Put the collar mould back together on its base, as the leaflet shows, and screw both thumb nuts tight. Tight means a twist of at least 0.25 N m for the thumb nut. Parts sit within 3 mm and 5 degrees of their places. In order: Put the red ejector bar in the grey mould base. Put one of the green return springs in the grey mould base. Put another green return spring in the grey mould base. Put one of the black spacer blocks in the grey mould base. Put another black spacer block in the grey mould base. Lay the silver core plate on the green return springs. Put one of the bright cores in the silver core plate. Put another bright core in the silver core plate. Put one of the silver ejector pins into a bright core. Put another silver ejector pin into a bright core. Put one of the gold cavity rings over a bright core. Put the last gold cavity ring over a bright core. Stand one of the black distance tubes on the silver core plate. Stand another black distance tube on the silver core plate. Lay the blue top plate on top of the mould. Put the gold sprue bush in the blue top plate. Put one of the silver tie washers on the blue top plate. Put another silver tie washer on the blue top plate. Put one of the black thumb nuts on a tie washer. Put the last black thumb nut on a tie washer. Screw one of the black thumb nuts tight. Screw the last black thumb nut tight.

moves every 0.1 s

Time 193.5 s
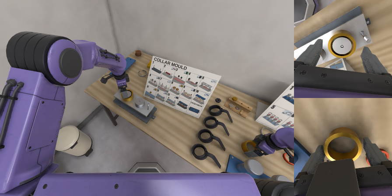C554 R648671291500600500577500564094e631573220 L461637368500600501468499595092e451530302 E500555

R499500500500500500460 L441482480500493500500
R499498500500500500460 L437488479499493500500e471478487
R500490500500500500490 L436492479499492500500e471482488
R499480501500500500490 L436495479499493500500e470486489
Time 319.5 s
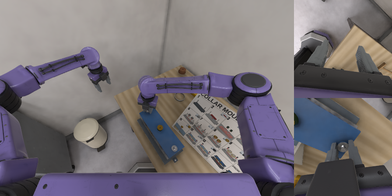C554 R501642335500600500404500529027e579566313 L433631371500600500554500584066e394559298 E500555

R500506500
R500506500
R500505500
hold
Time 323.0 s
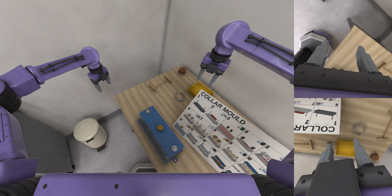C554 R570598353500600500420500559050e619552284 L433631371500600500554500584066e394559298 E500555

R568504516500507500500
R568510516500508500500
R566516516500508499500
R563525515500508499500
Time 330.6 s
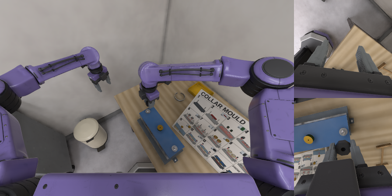C554 R502623335501600500447500585034e580551311 L433631371500600500554500584066e394559298 E500555

R495543499
R498530500
hold
hold
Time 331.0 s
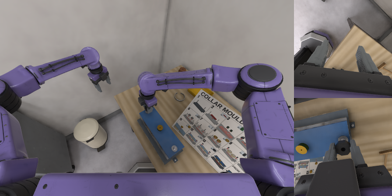C554 R501636335500600500447500585034e578557313 L433631371500600500554500584066e394559298 E500555

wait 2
R501500500
R501501500
R501503500
R501505500
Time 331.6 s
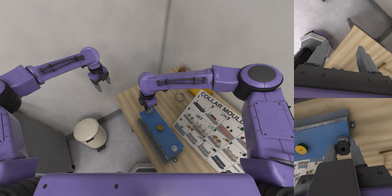C554 R501636335500600500447500585034e578558313 L433631371500600500554500584066e394559298 E500555

R500506500
R500506500
R500507500
R501507500
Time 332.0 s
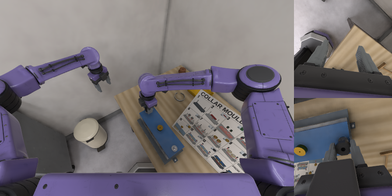C554 R501638335500600500447500585034e578559313 L433631371500600500554500584066e394559298 E500555

R501508500
R501507500
R501506500
hold
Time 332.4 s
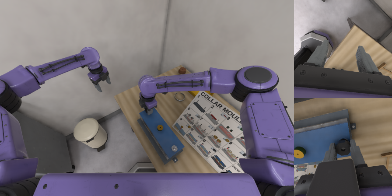C554 R501640335500600500447500585034e578560313 L433631371500600500554500584066e394559298 E500555

hold
hold
R501500500500500500516
hold
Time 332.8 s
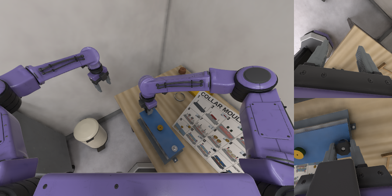C554 R501641335500600500448500585034e578560313 L433631371500600500554500584066e394559298 E500555

hold
R500500500
R500498500
R500490500
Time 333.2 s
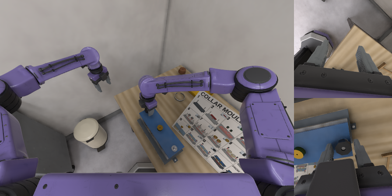C554 R501641335500600500448500585050e578560313 L433631371500600500554500584066e394559298 E500555

R500480500e504492498
R500473500
R500473499
R500480500
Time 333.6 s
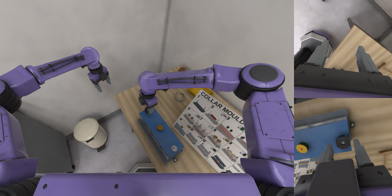C554 R501633335500600500448500585050e579556312 L433631371500600500554500584066e394559298 E500555

hold
hold
R500499500
hold
hold
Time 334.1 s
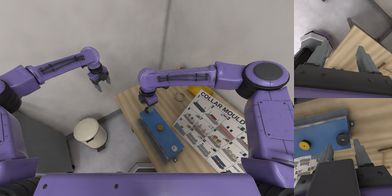C554 R501631335500600500448500585050e579555312 L433631371500600500554500584066e394559298 E500555

B498500496
B490500484
B480501466
R503499498 L504498498 B469501452
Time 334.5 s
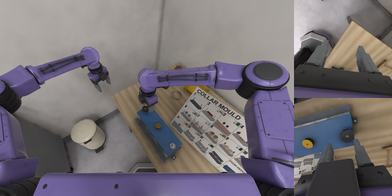C554 R501631335500600500447501585050e582555308 L434631370501600500554500584066e397559298 E500555

B462501446
B458501441
B458502436
B462501439
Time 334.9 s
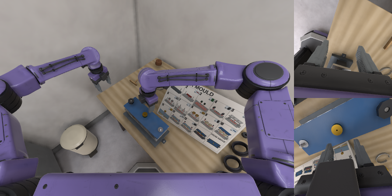C554 R501631335500600500447500585050e579555313 L434630371500600500554500584066e394559299 E500555

L500501502 B468501450
L500501502 B477500465
B488500482
R498501501 L496501501
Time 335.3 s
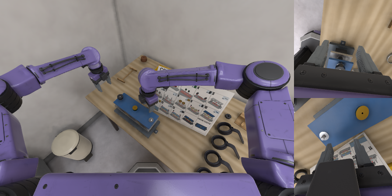C554 R501631335500600500448499585050e578555313 L434630371500600500554500584066e394559300 E500555

R496501502
hold
R500500500
L502498498
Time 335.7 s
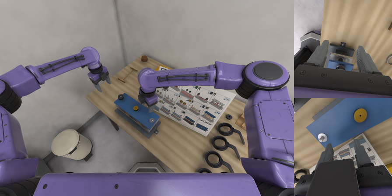C554 R501631335500600500447500585050e580555311 L434631371501600500554500584066e395559298 E500555

hold
R500500500
hold
hold
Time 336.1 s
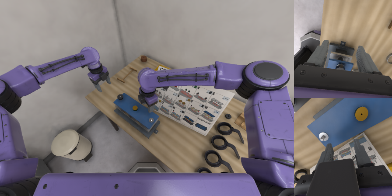C554 R501631335500600500447500585050e579555312 L433631371500600500554500584066e394559298 E500555

hold
hold
R508492500
R517484501
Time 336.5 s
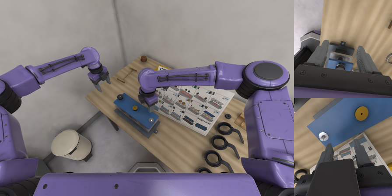C554 R501631335500600500447500585050e579554312 L433631371500600500554500584066e394559298 E500555

R533476502
R546472502500501500500e543487481
R557472501e549490476
R563472501e552493471
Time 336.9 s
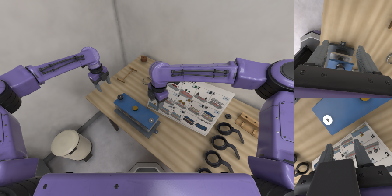C554 R514622336500600501448499585050e592550307 L433631371500600500554500584066e394559298 E500555

R566473502e551495467
R566473503499501499500e549497464
R567474503
R567475502
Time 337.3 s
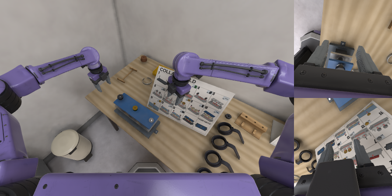C554 R536613337500600500449499586050e609549295 L433631371500600500554500584066e394559298 E500555

R568476502500501500500
R567477502
R562479502e528508464
R556481502499501499500e522509470
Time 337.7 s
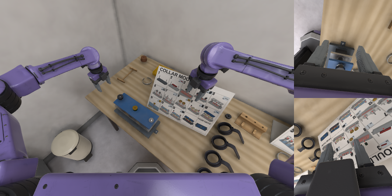C554 R558605338499600501450499586050e621550281 L433631371500600500554500584066e394559298 E500555

R549483502
R545485502
R549485503
R555484502500501499500
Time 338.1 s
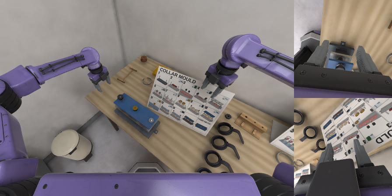C554 R573600338499600500450500587050e626553273 L433631371500600500554500584066e394559298 E500555

R563483503
R567485502
R570488503
R570491503499501499500
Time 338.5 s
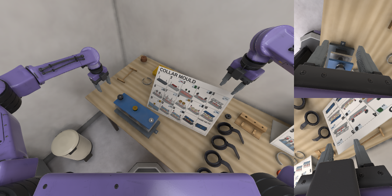C554 R595595340499600501451499587050e630556265 L433631371500600500554500584066e394559299 E500555

R571496503
R571503503500501499500
R569513502500501499500
R565524502
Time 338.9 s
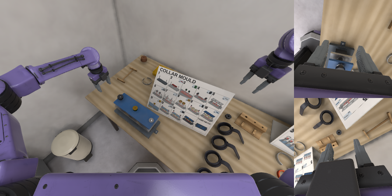C554 R618595341499600500452500588050e632559260 L433631371500600500554500584066e394559298 E500555

R557537502500501499500
R547549502500501499500
R533560501
R521566501
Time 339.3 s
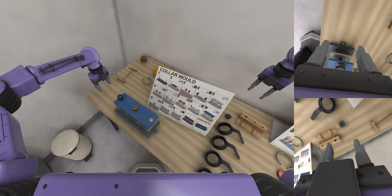C554 R634609341499600499453500588050e633562258 L433631371500600500554500584066e394559298 E500555

R510570500501501499500
R504571500
R501572500501501500500e500510505
R500571500501501500500e499510510
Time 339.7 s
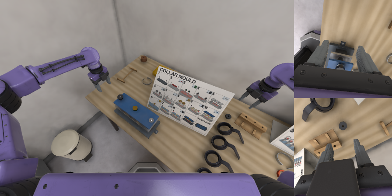C554 R637632341500600499453500589050e633565259 L433631371500600500554500584066e394559298 E500555

R500567500e498510513
R500561500e496508515
R500549500501501499500e496508514 Le500499500
R500537500
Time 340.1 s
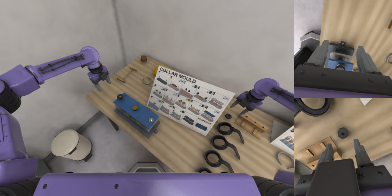C554 R637653341500600499454500589050e631568263 L433630371500600500554500584066e394559298 E500555

R499522500
hold
hold
hold
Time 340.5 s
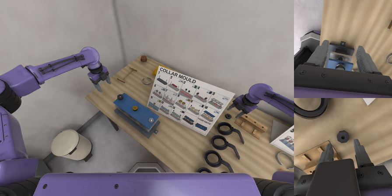C554 R637659341500600500455500589050e631569265 L433631371500600500554500584066e394559298 E500555

hold
R499511500500501500500
R499522500
R499532499500502501500
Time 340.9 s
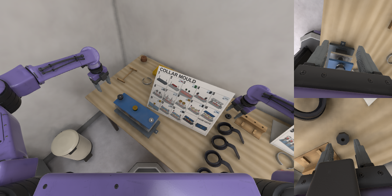C554 R637663341500600500456500590050e631570266 L433631371500600500554500584066e394559299 E500555

R499533499
R500528500
R500519500
R499511500
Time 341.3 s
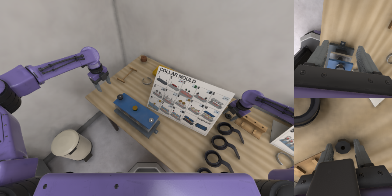C554 R637671341499600500457500590050e629572270 L433631371500600500554500584066e394559298 E500555

hold
hold
hold
R500499500500500500460
R500499500500500500460
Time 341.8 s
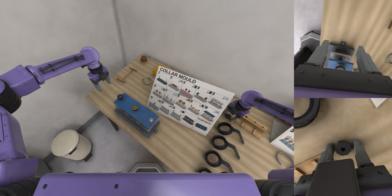C554 R637672341499600500457500590049e629572271 L433631371500600500554500584066e394559298 E500555

R500499500500500500460
R500500500500500500490
R500498500500500500490
R500490500500500500490
R500479500
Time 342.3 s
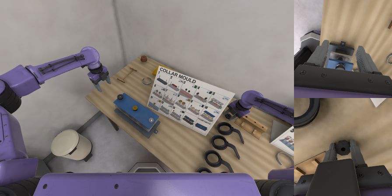C554 R637672341499600500457500590034e629572270 L433631371500600500554500584066e394559298 E500555

R500464500
R500451499
R500440500
R500433500
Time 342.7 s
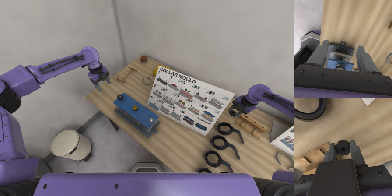C554 R637657341500600501457499590034e631568264 L433631371500600500554500584066e394559298 E500555

R500430500499500500500
R500429500
R499429500
R498429500
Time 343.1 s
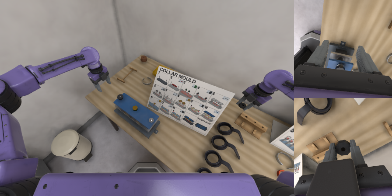C554 R637634341500600501457499590034e633566258 L433631371500600500554500584066e394559298 E500555

R494429499
R489430498
R480433497
R470438496
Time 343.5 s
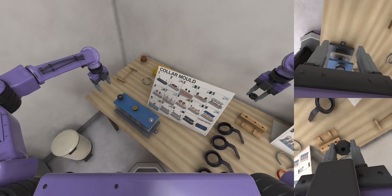C554 R634614341500600501457499590034e633563257 L433631371500600500554500584066e394559298 E500555

R456450494
R445463492
R437481491e499496505
R433495490e499498505
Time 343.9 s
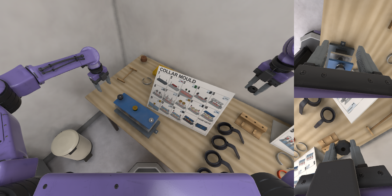C554 R618597339500600501457499590034e633560257 L433631371500600500554500584066e394559298 E500555

R431509490e498499509
R431516490
R431520490
R431521489
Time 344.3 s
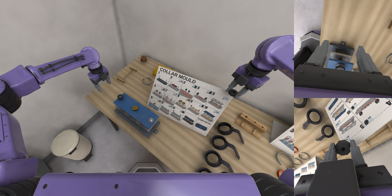C554 R598600336500600500457500590034e632560261 L433631371500600500554500584066e394559298 E500555

R431521489
R432521489
R432521490
R432522490e483490536
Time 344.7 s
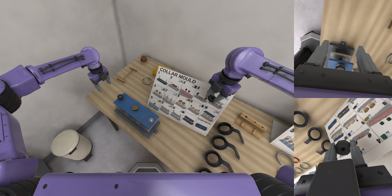C554 R576607332500600500457500590034e629556269 L433631371500600500554500584066e394559298 E500555

R431522490e480491539
R431522489
R431521489
R431521489
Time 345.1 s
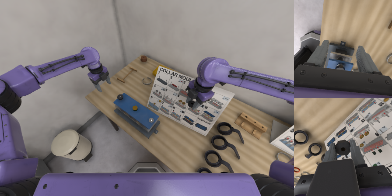C554 R551615328501600500457500590034e621552282 L433631371500600500554500584066e394559298 E500555

R432521490e459493546
R432522490e455497545
R432524490e451501544
R433525490e446503541
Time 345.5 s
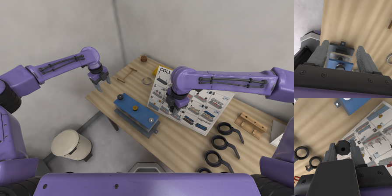C554 R529622325501600500457500590034e606550297 L433631371500600500554500584066e394559298 E500555

R436527490e448507536
R442528490e450509530
R455528492e458514523
R469525494
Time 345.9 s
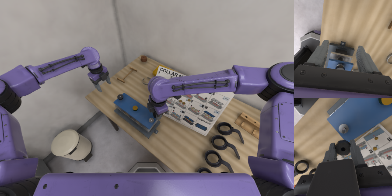C554 R510631322501600500457500590034e589552308 L433631371500600500554500584066e394559298 E500555

R483517497
hold
R498503499
hold
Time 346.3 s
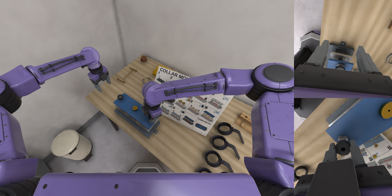C554 R506636321500600500457500590034e585555310 L433631371500600500554500584066e394559298 E500555

hold
hold
R500501500
hold
R500503500
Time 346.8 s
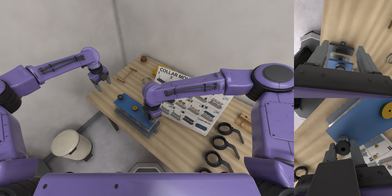C554 R506636321500600500457500590034e585555310 L433631371500600500554500584066e394559298 E500555

R500504500
R500506500
R500507500
R500507500
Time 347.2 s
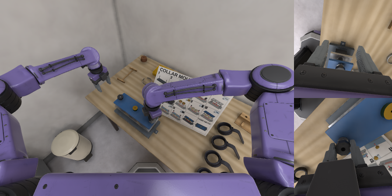C554 R506638321500600500457500590034e585556310 L433631371500600500554500584066e394559298 E500555

R500507500
R500507500
R500507500
R500506500
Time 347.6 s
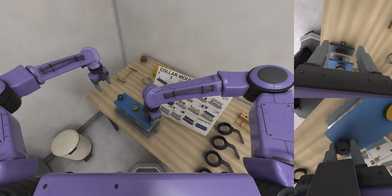C554 R506640321500600500457500590034e584557311 L433631371500600500554500584066e394559299 E500555

hold
hold
hold
L509501495
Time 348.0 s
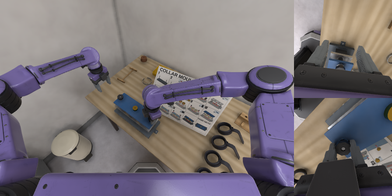C554 R506641321500600500457500590034e584558311 L433631371500600500554500584066e394559299 E500555

L519502490
L532503483
L540503478
L545504475e508496505
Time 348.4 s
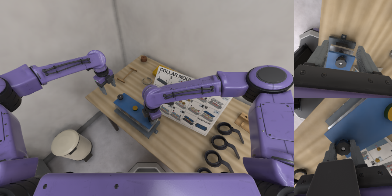C554 R506641321500600500457500590034e584558311 L444632365500600500554500584066e395557299 E500555

L546504474500500500484e510498507
L541503478
L533502482
L520502489
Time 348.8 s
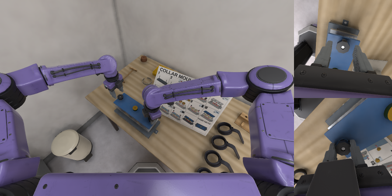C554 R506641321500600500457500590034e584558311 L456633359500600501554500584050e398556301 E500555

hold
hold
L501500500
hold
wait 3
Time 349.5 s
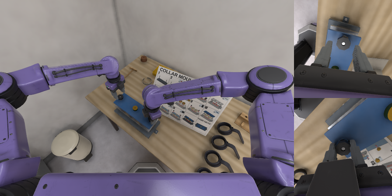C554 R506641321500600500457500590034e584558311 L458633357500600500554500584050e399556302 E500555

L500505501500503500500
L500510501500506500500
L500515501500506500500
L500517501500504501500
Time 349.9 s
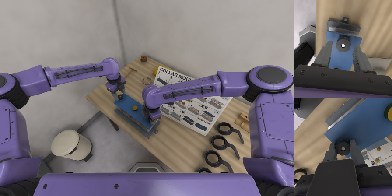C554 R506641321500600500457500590034e584558311 L458635358500600500558500581050e399557302 E500555

L500516501
L500514501500501500500
hold
L500505500
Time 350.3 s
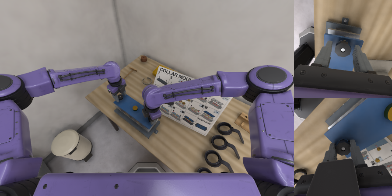C554 R506641321500600500457500590034e584558311 L458640358500600500560500580050e400559303 E500555

hold
hold
hold
R500501500501507500500 L500500500500507500460
R500501500501515500500e499498500 L500500500500515500460e499506500
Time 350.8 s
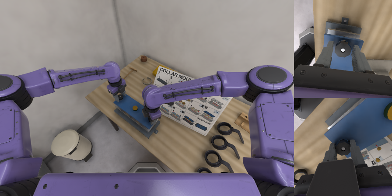C554 R506641321500600500458500591034e584557311 L458641358500600500561500579045e400560303 E500555

R500501501501526500500 L500500500500526500460
R500501500501535500500 L500500500500535500490
R500501500501546500500e494487500 L500500500500546500490e498510498
R500501500501555500500 L500500500500555501490
